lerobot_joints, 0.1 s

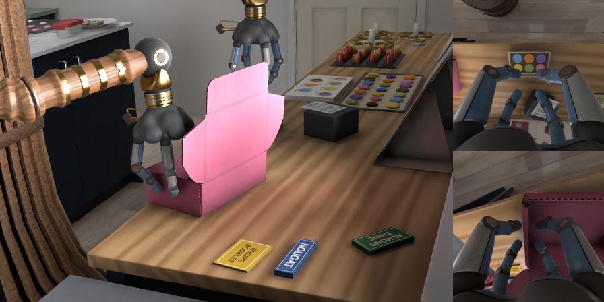R joints 55 53 -100 114 46 -96 30, 586 -174 862, 11 -4 -99, 87 49 7, 48, tips 0 -34 179, 35 0 179, 0 34 179, -34 0 179. L joints 72 68 -94 114 69 -96 -3, 585 370 964, -1 -1 -100, -71 71 0, 51, tips 0 36 179, 35 0 178, 0 -35 179, -36 0 179. Torso joints 418. Base. Camera 1238 -1339 1411, -38 86 -34, 92 39 -5
{"right_j1.pos": 54.9, "right_j2.pos": 52.5, "right_j3.pos": -99.5, "right_j4.pos": 113.8, "right_j5.pos": 45.6, "right_j6.pos": -95.7, "right_j7.pos": 29.6, "right_grip.pos": 25, "right_thumb_x.pos": 0.0, "right_thumb_y.pos": -34.0, "right_thumb_z.pos": 179.1, "right_index_x.pos": 34.5, "right_index_y.pos": 0.0, "right_index_z.pos": 178.9, "right_middle_x.pos": -0.4, "right_middle_y.pos": 33.7, "right_middle_z.pos": 179.1, "right_ring_x.pos": -33.8, "right_ring_y.pos": -0.2, "right_ring_z.pos": 178.6, "left_j1.pos": 71.6, "left_j2.pos": 67.6, "left_j3.pos": -93.5, "left_j4.pos": 113.8, "left_j5.pos": 68.9, "left_j6.pos": -95.6, "left_j7.pos": -3.0, "left_grip.pos": 26, "left_thumb_x.pos": 0.0, "left_thumb_y.pos": 35.7, "left_thumb_z.pos": 178.9, "left_index_x.pos": 35.4, "left_index_y.pos": 0.3, "left_index_z.pos": 178.4, "left_middle_x.pos": -0.3, "left_middle_y.pos": -35.4, "left_middle_z.pos": 178.6, "left_ring_x.pos": -35.5, "left_ring_y.pos": 0.0, "left_ring_z.pos": 178.8, "t1.pos": 417.9, "forward.pos": 0.0, "left.pos": 0.0, "turn_left.pos": 0.0}

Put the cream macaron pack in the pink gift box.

{"right_j1.pos": 55.3, "right_j2.pos": 52.5, "right_j3.pos": -99.8, "right_j4.pos": 113.8, "right_j5.pos": 45.5, "right_j6.pos": -95.5, "right_j7.pos": 29.4, "right_grip.pos": 20, "right_thumb_x.pos": 0.0, "right_thumb_y.pos": -29.0, "right_thumb_z.pos": 179.0, "right_index_x.pos": 30.3, "right_index_y.pos": 0.0, "right_index_z.pos": 178.9, "right_middle_x.pos": -0.4, "right_middle_y.pos": 29.3, "right_middle_z.pos": 178.9, "right_ring_x.pos": -30.3, "right_ring_y.pos": -0.2, "right_ring_z.pos": 178.6, "left_j1.pos": 71.7, "left_j2.pos": 66.9, "left_j3.pos": -94.4, "left_j4.pos": 113.3, "left_j5.pos": 67.9, "left_j6.pos": -94.9, "left_j7.pos": -3.3, "left_grip.pos": 40, "left_thumb_x.pos": 0.0, "left_thumb_y.pos": 51.7, "left_thumb_z.pos": 178.9, "left_index_x.pos": 51.4, "left_index_y.pos": 0.3, "left_index_z.pos": 178.4, "left_middle_x.pos": -0.3, "left_middle_y.pos": -51.4, "left_middle_z.pos": 178.6, "left_ring_x.pos": -51.5, "left_ring_y.pos": 0.0, "left_ring_z.pos": 178.8, "t1.pos": 417.9, "forward.pos": 0.0, "left.pos": -0.1, "turn_left.pos": 0.0}
